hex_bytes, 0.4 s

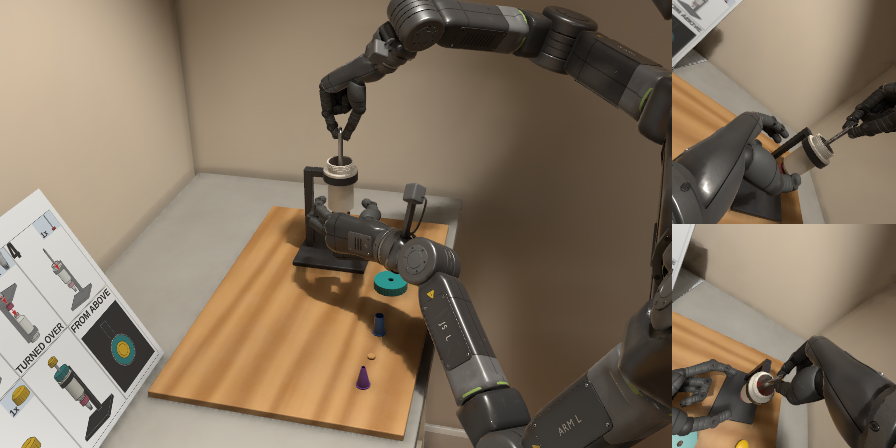R 4 451 1102, -5 100 1, -91 -5 40, 0, tips 15 38 124, 16 55 125, 7 45 63, -10 43 56, -22 42 51. L 9 557 1042, -7 9 99, 100 0 7, 58, tips 15 -11 124, 24 -83 125, 6 -83 125, -10 -40 66, -21 -39 60. Base. Camera 700, 0 49 87, 100 1 0

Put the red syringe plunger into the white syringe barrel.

7F7803890800800800FE6800800800800800800800800800800800800800800800800800800800800800669800800800800800800800800800800800800800800800800800800
